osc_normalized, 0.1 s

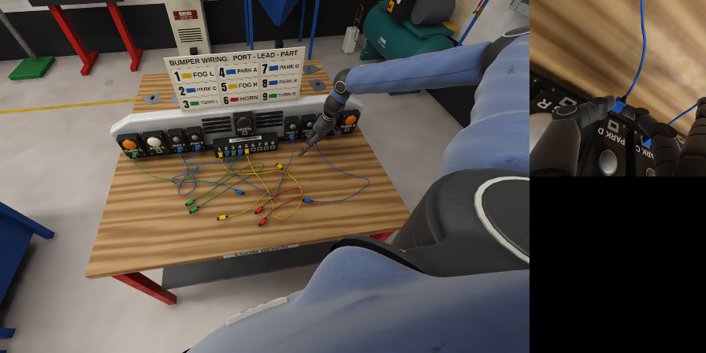R 712 -694 938, 22 -5 -97, -13 99 -8, 64, tips 0 -14 175, 15 126 155, -15 18 178. Base. Head -30 53. Camera 120 -49 1751, 52 -30 -80, -51 -86 0

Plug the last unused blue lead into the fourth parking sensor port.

[0.020, 0.009, -0.004, 0.000, 0.000, 0.000, 0.36, 0.000, 0.000, 0.000, 0.000, 0.000, 0.000, 0.000, 0.000, 0.000, 0.000, 0.000, 0.000, 0.000, 0.000]
